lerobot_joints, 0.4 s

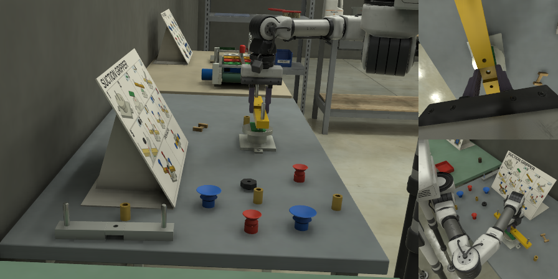R joints 89 92 -87 134 -87 90 -64, 562 -127 106, 0 0 -100, 94 34 0, 32. Torso joints 630. Base. Camera 216 1177 452, 34 -89 -31, -93 -36 3
{"j1.pos": 88.5, "j2.pos": 92.2, "j3.pos": -87.4, "j4.pos": 133.9, "j5.pos": -86.6, "j6.pos": 90.4, "j7.pos": -64.3, "grip.pos": 29, "t1.pos": 629.8, "forward.pos": 0.0, "left.pos": 0.0, "turn_left.pos": 0.0}

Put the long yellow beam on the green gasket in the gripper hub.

{"j1.pos": 88.4, "j2.pos": 90.9, "j3.pos": -90.6, "j4.pos": 133.8, "j5.pos": -89.8, "j6.pos": 89.0, "j7.pos": -64.4, "grip.pos": 0, "t1.pos": 630.0, "forward.pos": 0.0, "left.pos": 0.0, "turn_left.pos": 0.0}
